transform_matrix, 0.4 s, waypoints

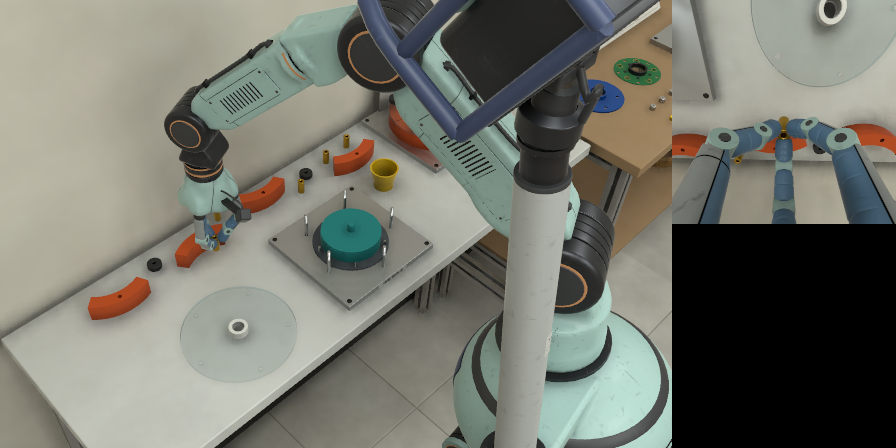R 507 145 946, 0 0 -100, 61 79 0, 8, tips 0 -12 146, 11 5 146, -10 6 147. Base. Camera -211 755 1932, 42 -55 -72, -79 -61 1
matrix: -0.792 0.611 0.005 0.507 0.611 0.792 -0.003 0.145 -0.005 0.001 -1.000 0.946; gripper: 0.008; thumb: 0.000 -0.012 0.146; index: 0.011 0.005 0.146; middle: -0.010 0.006 0.147
base: 0.000 0.000 0.000

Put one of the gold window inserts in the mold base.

matrix: -0.934 0.356 -0.002 0.387 0.356 0.934 -0.001 0.044 0.002 -0.002 -1.000 0.952; gripper: 0.000; thumb: 0.000 -0.006 0.143; index: 0.003 0.002 0.142; middle: -0.002 -0.001 0.142
